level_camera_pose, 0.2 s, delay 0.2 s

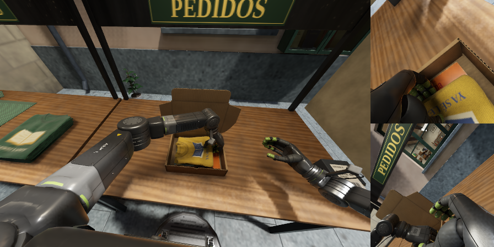R 341 430 280, -96 0 29, 29 0 96, 60, tips 15 9 125, 21 85 126, 4 84 125, -13 85 121, -27 87 109. L 134 588 372, -34 94 4, -94 -34 8, 39, tips 15 -19 124, 21 -75 125, 4 -72 125, -13 -70 122, -28 -75 109. Base. Camera 1463, 0 72 70, 100 0 0
R585608320404500529529500596060t500500500i500500500m500500500r500500500l500500500 L533647343466594504406466508039t500500500i500500500m500500500r500500500l500500500 B500500500

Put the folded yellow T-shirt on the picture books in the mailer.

R585608320404500529529500596061m500499500 L534640343474597503404474508040m500496500r500496500l500498500
